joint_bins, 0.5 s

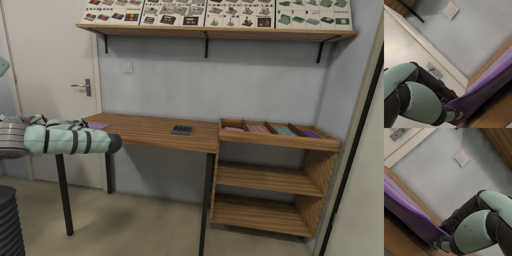R joints 82 59 -59 133 31 -109 119, 619 -117 833, 70 0 -71, 71 0 70, 2, tips 11 29 105, 16 44 106, 3 43 106. L joints 74 55 -50 133 28 -109 111, 619 121 833, 71 0 -71, -71 0 -71, 2, tips 13 -30 106, 19 -45 106, 3 -46 107. Torso joints 55. Base. Camera -295 -850 1158, 95 13 -27, 15 -99 6

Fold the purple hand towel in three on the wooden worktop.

142 130 145 120 176 129 113 0 128 128 128 128 128 128 128 128 128 142 124 148 120 180 115 116 0 128 128 128 128 128 128 128 128 128 128 128 128 128
